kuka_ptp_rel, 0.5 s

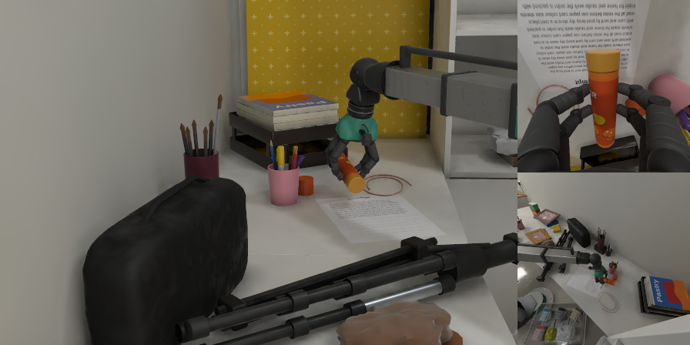R joints 54 159 163 1 -76 -71, 562 -693 75, 16 -19 -97, 95 31 9, 33, tips 19 -24 146, 18 25 146, -18 25 146, -18 -24 146. Torso joints 733. Camera 540 1089 592, 13 -95 -28, -99 -12 -3

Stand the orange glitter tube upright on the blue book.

PTP_REL {A1 0.67, A2 -13.4, A3 -13.4, A4 0.18, A5 8.31, A6 18.35}
GRIP(17.7)
